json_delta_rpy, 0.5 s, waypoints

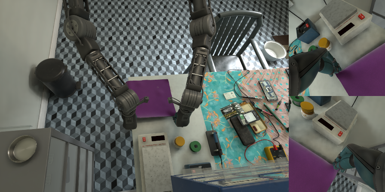R 633 -48 41, -40 0 -91, 91 0 -40, 0, tips 15 47 125, 23 55 127, 2 47 126, -12 47 121. L 639 187 35, -42 0 -91, -91 0 42, 0, tips 12 -49 123, 22 -49 125, 1 -51 128, -12 -47 121. Base. Camera 861 -62 859, -40 10 -91, 10 99 7

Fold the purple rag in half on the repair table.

{"right": {"position": {"x": 20.9, "y": -1.9, "z": -13.5}, "rotation": {"roll": 0.0, "pitch": -0.4, "yaw": 0.0}, "thumb": {"thumb_x": 3.9, "thumb_y": 29.5, "thumb_z": -13.8}, "index": {"index_x": -4.2, "index_y": -23.5, "index_z": -10.6}, "middle": {"middle_x": 2.4, "middle_y": -9.0, "middle_z": -4.7}}, "left": {"position": {"x": 21.9, "y": 2.3, "z": -14.2}, "rotation": {"roll": 0.4, "pitch": -0.5, "yaw": 0.0}, "grip": 0.01, "thumb": {"thumb_x": 6.1, "thumb_y": -26.5, "thumb_z": -13.2}, "index": {"index_x": -3.5, "index_y": 18.4, "index_z": -9.1}, "middle": {"middle_x": 3.6, "middle_y": 13.1, "middle_z": -7.1}, "ring": {"ring_x": 0.0, "ring_y": -0.1, "ring_z": 0.0}}}
